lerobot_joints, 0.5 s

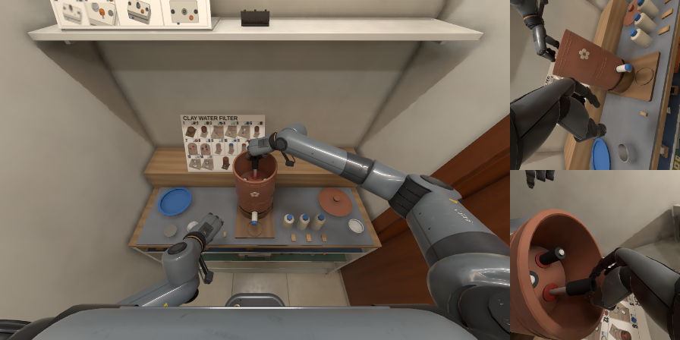R joints 52 41 -59 91 81 -39 -53, 641 1 348, 42 14 -90, -6 99 13, 13, tips 17 26 124, 25 65 125, 6 46 64, -14 43 57. L joints -17 54 -52 131 -34 -52 40, 365 165 253, 34 30 -89, -81 58 -11, 20, tips 17 -21 124, 26 -72 125, 6 -44 74, -13 -40 66. Torso joints 924. Base. Head 0 50. Camera 127 0 874, 64 0 -77, 0 -100 0
{"right_j1.pos": 52.5, "right_j2.pos": 41.2, "right_j3.pos": -58.7, "right_j4.pos": 91.1, "right_j5.pos": 80.8, "right_j6.pos": -39.5, "right_j7.pos": -53.2, "right_grip.pos": 14, "right_thumb_x.pos": 16.6, "right_thumb_y.pos": 25.9, "right_thumb_z.pos": 123.6, "right_index_x.pos": 25.1, "right_index_y.pos": 65.2, "right_index_z.pos": 125.0, "right_middle_x.pos": 5.6, "right_middle_y.pos": 45.5, "right_middle_z.pos": 63.8, "right_ring_x.pos": -13.6, "right_ring_y.pos": 43.2, "right_ring_z.pos": 56.6, "left_j1.pos": -16.9, "left_j2.pos": 54.4, "left_j3.pos": -51.9, "left_j4.pos": 130.7, "left_j5.pos": -33.9, "left_j6.pos": -51.9, "left_j7.pos": 40.0, "left_grip.pos": 21, "left_thumb_x.pos": 16.9, "left_thumb_y.pos": -21.1, "left_thumb_z.pos": 123.7, "left_index_x.pos": 25.8, "left_index_y.pos": -71.7, "left_index_z.pos": 125.5, "left_middle_x.pos": 5.6, "left_middle_y.pos": -43.8, "left_middle_z.pos": 74.4, "left_ring_x.pos": -13.1, "left_ring_y.pos": -40.3, "left_ring_z.pos": 66.3, "t1.pos": 923.8, "forward.pos": 0.0, "left.pos": 0.0, "turn_left.pos": 0.0, "pan.pos": 0.0, "tilt.pos": 50.0}

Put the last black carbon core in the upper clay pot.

{"right_j1.pos": 51.4, "right_j2.pos": 40.0, "right_j3.pos": -59.2, "right_j4.pos": 89.1, "right_j5.pos": 80.8, "right_j6.pos": -38.4, "right_j7.pos": -55.1, "right_grip.pos": 0, "right_thumb_x.pos": 18.7, "right_thumb_y.pos": 35.9, "right_thumb_z.pos": 121.5, "right_index_x.pos": 24.2, "right_index_y.pos": 55.7, "right_index_z.pos": 122.3, "right_middle_x.pos": 5.6, "right_middle_y.pos": 44.7, "right_middle_z.pos": 64.3, "right_ring_x.pos": -13.5, "right_ring_y.pos": 42.8, "right_ring_z.pos": 56.6, "left_j1.pos": -16.9, "left_j2.pos": 54.4, "left_j3.pos": -51.9, "left_j4.pos": 130.7, "left_j5.pos": -33.9, "left_j6.pos": -51.9, "left_j7.pos": 40.0, "left_grip.pos": 21, "left_thumb_x.pos": 16.7, "left_thumb_y.pos": -20.5, "left_thumb_z.pos": 123.7, "left_index_x.pos": 26.2, "left_index_y.pos": -72.4, "left_index_z.pos": 125.5, "left_middle_x.pos": 5.6, "left_middle_y.pos": -43.9, "left_middle_z.pos": 74.4, "left_ring_x.pos": -13.4, "left_ring_y.pos": -41.0, "left_ring_z.pos": 65.6, "t1.pos": 923.8, "forward.pos": 0.0, "left.pos": 0.0, "turn_left.pos": 0.0, "pan.pos": 0.2, "tilt.pos": 50.0}
